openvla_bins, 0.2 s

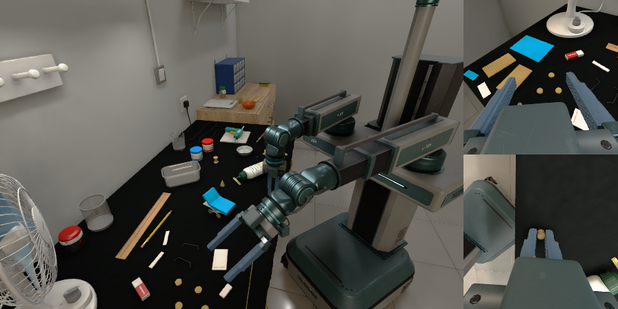R 158 146 934, 4 87 50, -96 -11 25, 13. L -25 238 548, -74 66 -9, -47 -42 78, 80. Camera 610, -4 -87 -49

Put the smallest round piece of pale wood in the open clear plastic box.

128 128 128 128 128 128 29 128 128 128 128 128 128 255
